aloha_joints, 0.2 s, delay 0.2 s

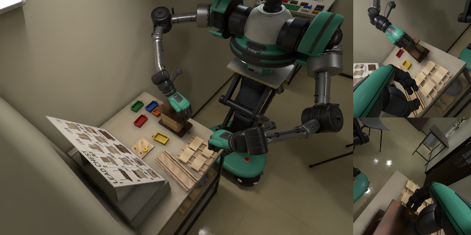R joints 96 56 -110 102 -58 49 117, 434 -137 938, 1 0 -100, -4 100 0, 17, tips 14 30 124, 24 63 125, 6 62 125, -10 42 56, -22 41 51. L joints 59 30 -36 78 85 -97 -69, 527 135 1019, 9 -1 -100, 21 98 0, 13, tips 15 -33 124, 24 -61 125, 7 -61 125, -10 -40 66, -21 -39 60. Torso joints 314. Base. Camera 862 297 1672, -41 -48 -78, -67 74 -9
[1.024, 0.516, -0.628, 1.360, 1.485, -1.686, -1.205, 0.14, 0.015, -0.033, 0.124, 0.024, -0.061, 0.125, 0.007, -0.061, 0.125, -0.010, -0.040, 0.066, -0.021, -0.039, 0.060, 1.673, 0.975, -1.917, 1.784, -1.017, 0.863, 2.036, 0.18, 0.014, 0.030, 0.124, 0.024, 0.063, 0.125, 0.006, 0.062, 0.125, -0.010, 0.042, 0.056, -0.022, 0.041, 0.051, 0.314, 0.000, 0.000, 0.000]

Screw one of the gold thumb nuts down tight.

[1.024, 0.516, -0.628, 1.360, 1.485, -1.686, -1.205, 0.14, 0.015, -0.033, 0.124, 0.024, -0.061, 0.125, 0.007, -0.061, 0.125, -0.010, -0.040, 0.066, -0.021, -0.039, 0.060, 1.672, 0.972, -1.917, 1.783, -1.018, 0.865, 2.034, 0.23, 0.014, 0.027, 0.124, 0.024, 0.065, 0.125, 0.006, 0.065, 0.125, -0.010, 0.041, 0.056, -0.021, 0.040, 0.052, 0.314, 0.000, 0.000, 0.000]
